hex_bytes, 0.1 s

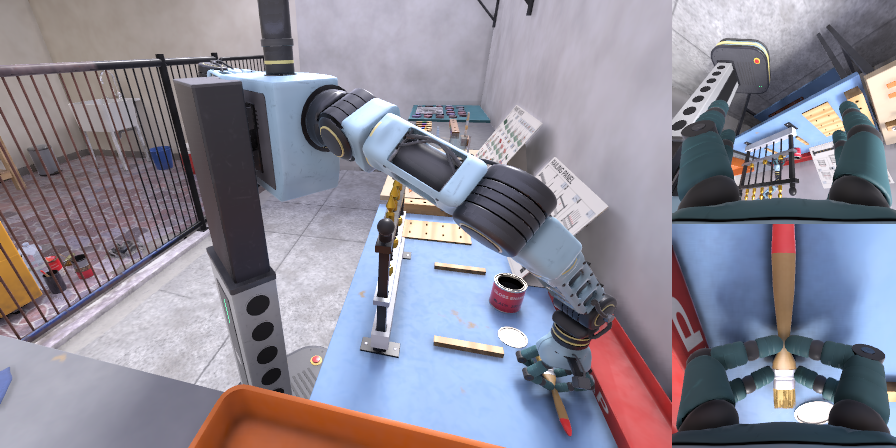R 420 619 434, 1 100 0, -97 1 25, 1, tips 19 -8 107, 19 9 107, -19 17 108, -19 -17 108. L -115 314 1281, 21 93 -31, 82 0 57, 112, tips 18 66 131, 19 -66 131, -19 -66 131, -19 66 131. Base. Camera 618, -1 47 88, 100 3 0

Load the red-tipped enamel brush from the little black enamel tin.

8008027B3800800800FFF800800800800800800800800800800800800800800800800800800000800800800800800800800800800800800800800800800
